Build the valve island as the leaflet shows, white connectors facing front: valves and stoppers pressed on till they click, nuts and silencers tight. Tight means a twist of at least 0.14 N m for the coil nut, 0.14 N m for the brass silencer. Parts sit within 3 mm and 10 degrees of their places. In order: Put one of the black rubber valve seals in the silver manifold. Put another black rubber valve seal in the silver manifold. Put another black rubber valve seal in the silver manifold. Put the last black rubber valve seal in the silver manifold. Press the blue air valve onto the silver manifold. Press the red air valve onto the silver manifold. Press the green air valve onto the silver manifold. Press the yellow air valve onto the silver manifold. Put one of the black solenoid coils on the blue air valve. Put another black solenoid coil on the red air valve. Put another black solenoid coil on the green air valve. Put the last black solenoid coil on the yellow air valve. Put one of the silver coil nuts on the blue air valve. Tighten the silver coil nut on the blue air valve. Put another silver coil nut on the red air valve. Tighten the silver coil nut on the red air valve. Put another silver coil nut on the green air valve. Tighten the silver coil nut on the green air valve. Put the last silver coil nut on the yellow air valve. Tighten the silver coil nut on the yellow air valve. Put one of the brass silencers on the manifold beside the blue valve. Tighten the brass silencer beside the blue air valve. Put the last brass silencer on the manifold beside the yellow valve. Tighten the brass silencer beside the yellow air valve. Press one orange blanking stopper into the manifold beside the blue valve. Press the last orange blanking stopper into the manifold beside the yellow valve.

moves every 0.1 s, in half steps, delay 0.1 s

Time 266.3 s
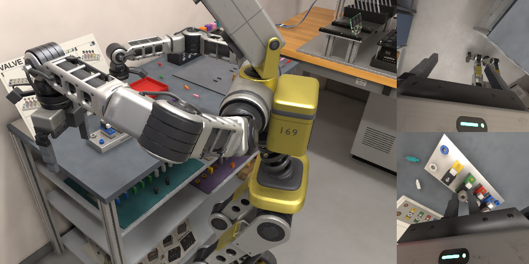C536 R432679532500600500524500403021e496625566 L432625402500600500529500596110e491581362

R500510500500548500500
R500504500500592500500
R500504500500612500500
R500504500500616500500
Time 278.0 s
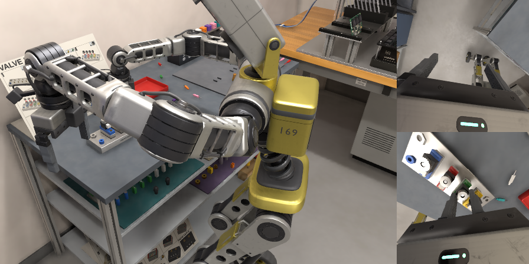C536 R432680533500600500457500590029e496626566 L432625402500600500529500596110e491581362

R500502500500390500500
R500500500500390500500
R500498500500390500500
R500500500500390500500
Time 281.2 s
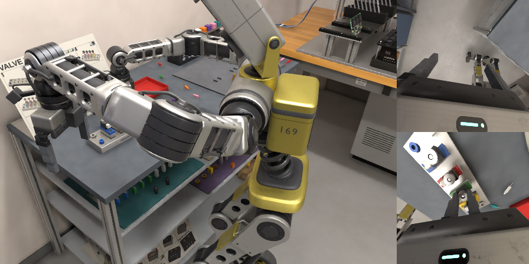C536 R432680533499600500466500594020e496626566 L432625402500600500529500596110e491581362

R504502498500612500500
R504502498500612500500
R504502498499612498500
R504502498497612499500
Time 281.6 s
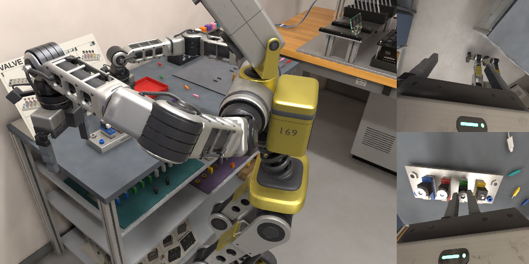C536 R432680533500600500549500587020e496626566 L432625402500600500529500596110e491581363

R504502498500612500500
R504500498500612500500
R504500498498610501500
R502500499498610501500
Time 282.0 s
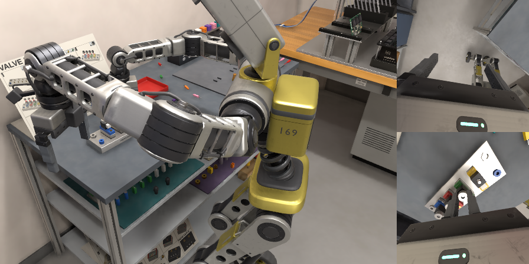C536 R432680533499600500600501510020e497627566 L432625402500600500529500596110e491581363

R501500497499612498500
R501500497499612498500
R502500499498604501500
R502500499498566501500
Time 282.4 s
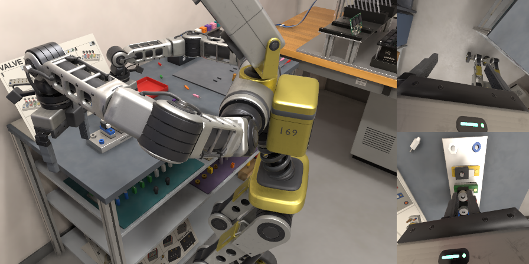C536 R432680533500600500580500440020e496627566 L432625402500600500529500596110e491581363

hold
hold
R500500500500500500500
R500500500500500500515
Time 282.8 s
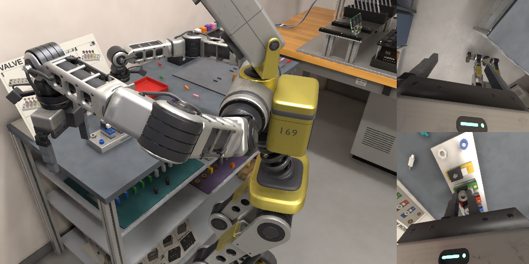C536 R432680533500600500567500426020e497628566 L432625402500600500529500596110e491581363

R500500500500500500509
R500500500500492500500
R500500500500452500500
R499500498500412500500
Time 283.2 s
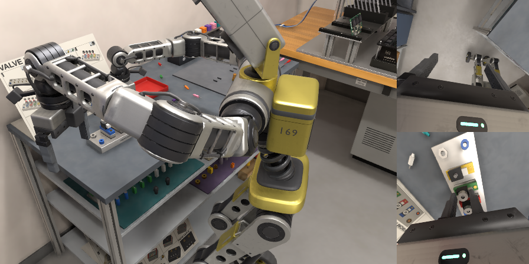C536 R432680533500600500572500431029e496628566 L432625402500600500529500596110e491581363

R499500498500394500500
R500500500500390500500
R500500500500390500500
R500500500500390500500
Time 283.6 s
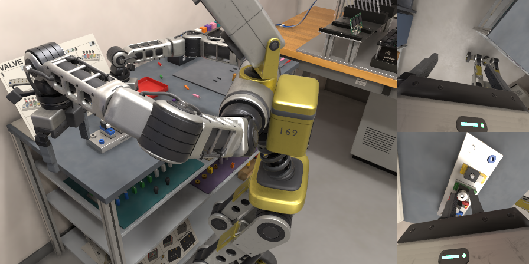C536 R433680533500600500599500514029e496627566 L432625402500600500529500596110e491581363

R500498500500388500500
R501498502500388500500
R501500502500390500500
R500502500500390500500
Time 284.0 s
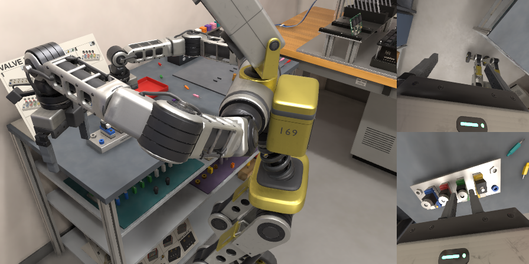C536 R433680533500600500555500584029e496627566 L432625402500600500529500596110e491581363

R500500500500390500500
R500500500500390500500
R500500500500390500500
R500502500500390500500
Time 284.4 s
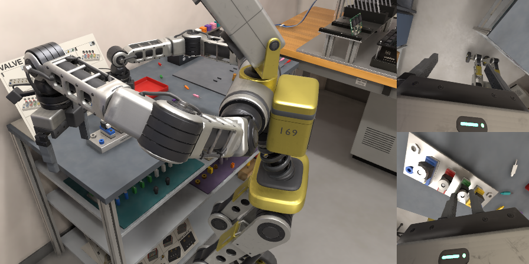C536 R432680533500600500484500599029e496626566 L432625402500600500529500596110e491581363

R500500500500388500500
R500500500500388500500
R500500500500390500500
R500500500500390500500
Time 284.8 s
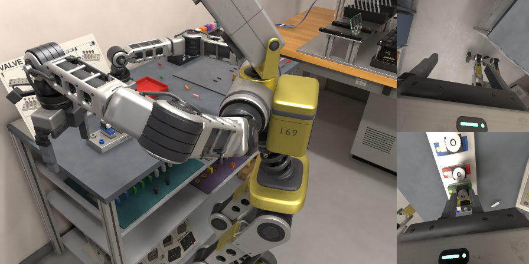C536 R432680533500600500415500553029e496626566 L432625402500600500529500596110e491581363

R499500498500390500500
R499500498500390500500
R499498498500390500500
R500498500500390500500
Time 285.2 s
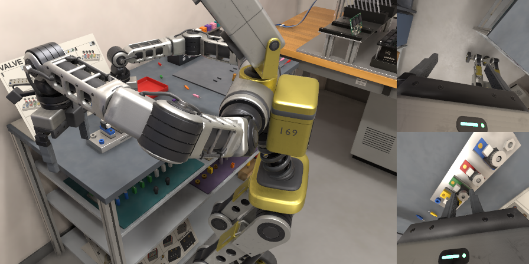C536 R432680533500600500404500472029e496626566 L432625402500600500529500596110e491581363

R500500500500388500500
R500500500500388500500
R500500500500390500500
R501500502502398499500
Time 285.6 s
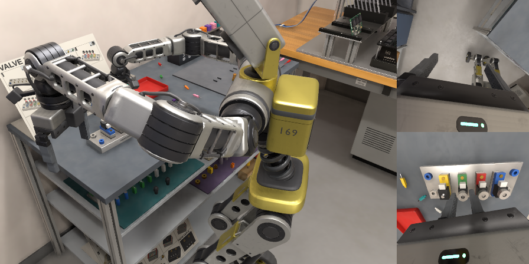C536 R432680532499600500467500406029e497626566 L432625402500600500529500596110e491581363

R501500502502436499500
R500500500500478500486
hold
hold
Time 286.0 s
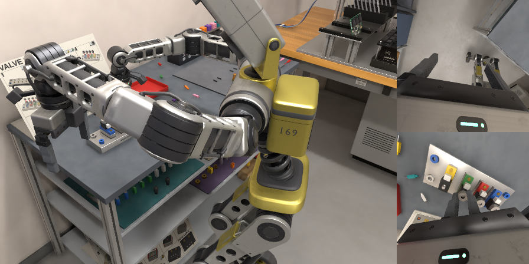C536 R432680532500600500495500400020e496625566 L432625402500600500529500596110e491581363

hold
R500500500500508500494
R500500500500548500500
R500500500500588500500
R500500500500606500500e500492500
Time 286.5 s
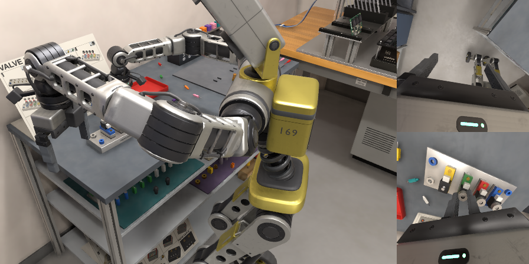C536 R432680532500600500470500405020e496626566 L432625402500600500529500596110e491581363

R500500500500610500500
R500500500500610500500
R500500500500610500500
R501500502500610500500
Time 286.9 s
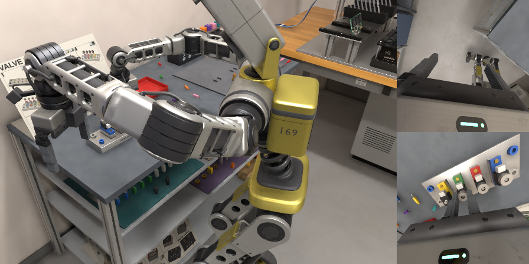C536 R432680532500600500414500448020e496625566 L432625402500600500529500596110e491581362

R503500501500610500500
R503500501500612500500
R501502502500612500500
R503500501500610500500
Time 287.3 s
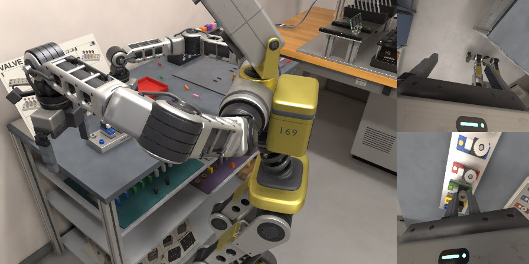C536 R432680533500600500408500540020e496625565 L432625402500600500529500596110e491581362

R503500501500610500500
R503500501500610500500
R503500501500610500500
R504500500500610500500
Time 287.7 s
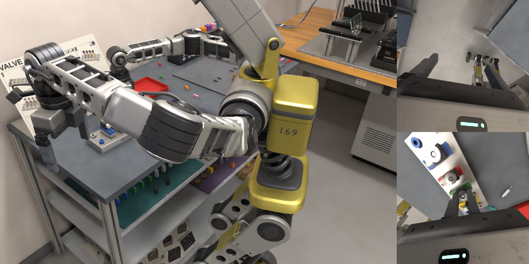C536 R432680533500600500459500591020e496626566 L432625402500600500529500596110e491581362

R504500500500610500500
R504500500500610500500
R504500498499610498500
R504500498499610498500
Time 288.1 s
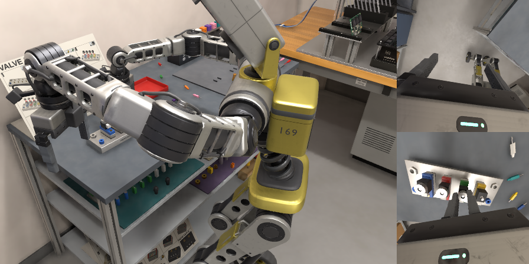C536 R432680533499600500550500587020e496626566 L432625402500600500529500596110e491581362

R504500498500610500500
R504500498499610498500
R503500497499610498500
R503500497500610500500
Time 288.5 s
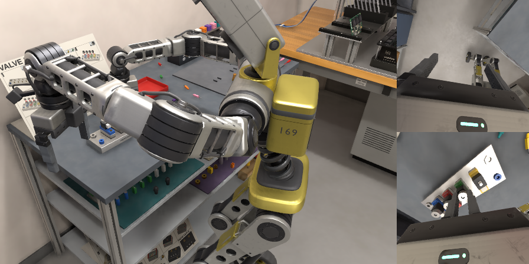C536 R432680533500600500598500520020e496627566 L432625402500600500529500596110e491581362

R503500497498610501500
R501500497498610501500
R501500497500602500500
R501500497500562500500
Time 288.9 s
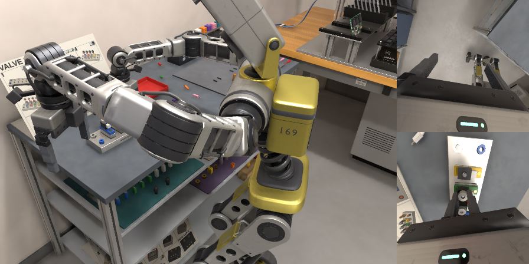C536 R432681533500600500586500449020e496628566 L432625402500600500529500596110e491581362

R501500497498522501500
hold
hold
R499500498500498500515
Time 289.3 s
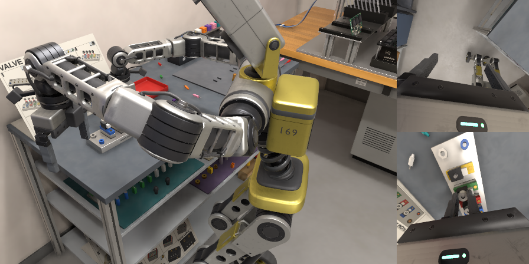C536 R432681533500600500568500427020e497628566 L432625402500600500529500596110e491581362

R499500498500498500509
hold
hold
R500500500500492500500
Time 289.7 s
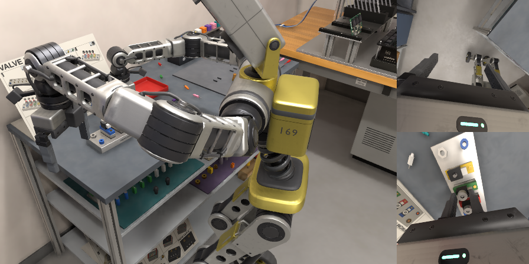C536 R432681532500600500568500427029e496628566 L432625402500600500529500596110e491581362

R500500500500452500500
R500500500500410500500
R500500500500392500500
R500500500500388500500
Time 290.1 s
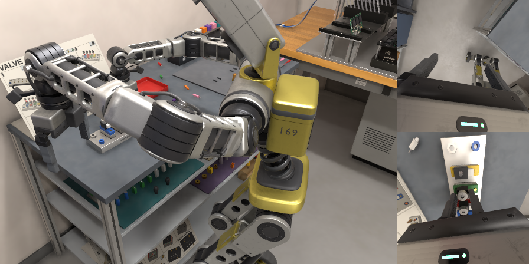C536 R432681532500600500590500456029e496628566 L432625402500600500529500596110e491581362

R501500502500388500500
R501500502500388500500
R500500500500388500500
R500500500500388500500
